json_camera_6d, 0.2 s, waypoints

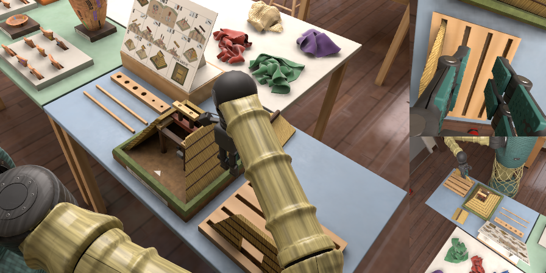R 74 61 857, 7 63 77, 69 -59 41, 30. Base. Camera 877, 0 -70 -72
{"arm": {"position": [0.074, 0.061, 0.857], "rotation": [-0.718, -0.505, 0.479, 0.692, -0.591, 0.414], "gripper": 0.030}, "base": [0.000, 0.000, 0.000]}

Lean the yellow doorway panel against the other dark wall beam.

{"arm": {"position": [0.093, 0.104, 0.826], "rotation": [-0.718, -0.502, 0.483, 0.695, -0.563, 0.448], "gripper": 0.030}, "base": [0.000, 0.000, 0.000]}
